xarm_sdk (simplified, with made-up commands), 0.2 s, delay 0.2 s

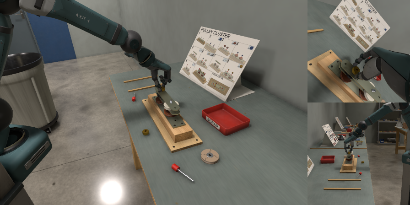R 411 -458 132, 0 0 -100, 59 -81 0, 4, tips 2 33 124, 27 60 125, 7 45 69. Base. Camera -323 -593 505, 84 20 -51, 19 -98 -7
arm.set_servo_cartesian([411.1, -457.6, 132.2, 180.0, 0.0, 36.0])
arm.set_gripper_position(37)
arm.move_thumb(1.6, 33.2, 124.3)
arm.move_index(27.2, 60.1, 125.5)
arm.move_middle(6.7, 44.5, 69.3)
base.move(0.0, 0.0, 0.0)

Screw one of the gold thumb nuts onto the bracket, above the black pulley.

arm.set_servo_cartesian([410.7, -457.7, 132.4, 180.0, 0.0, 36.0])
arm.set_gripper_position(146)
arm.move_thumb(11.7, 24.4, 124.4)
arm.move_index(18.9, 68.5, 125.5)
arm.move_middle(6.6, 44.5, 68.6)
